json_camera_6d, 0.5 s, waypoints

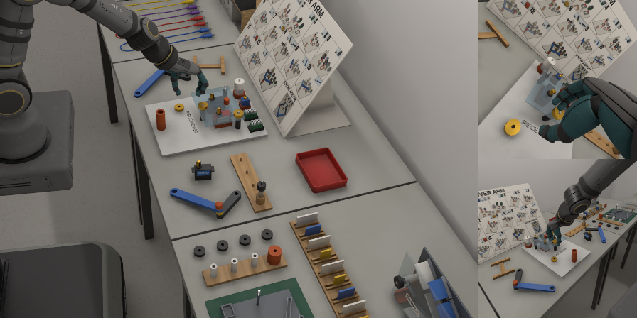R -130 -175 1647, -4 71 71, 99 -9 14, 37, tips 13 15 104, 18 64 105, 3 64 105. Camera 1134, 4 -71 -71
{"arm": {"position": [-0.130, -0.175, 1.647], "rotation": [-0.162, -0.703, 0.693, 0.986, -0.088, 0.142], "gripper": 0.037, "thumb": [0.013, 0.015, 0.104], "index": [0.018, 0.064, 0.105], "middle": [0.003, 0.064, 0.105]}}

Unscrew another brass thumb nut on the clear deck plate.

{"arm": {"position": [-0.108, -0.165, 1.641], "rotation": [0.460, -0.614, 0.641, 0.887, 0.349, -0.302], "gripper": 0.037, "thumb": [0.013, 0.014, 0.104], "index": [0.018, 0.065, 0.105], "middle": [0.003, 0.065, 0.105]}}
